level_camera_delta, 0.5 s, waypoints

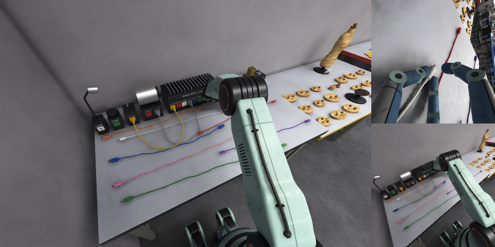R 328 573 653, 82 54 19, 46 -42 -78, 18, tips 0 -13 147, 21 13 147, -11 7 147. Base. Camera 593, 0 75 67, 100 0 0

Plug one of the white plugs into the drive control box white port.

R501492499500500500485t500504498i500500500m504495497
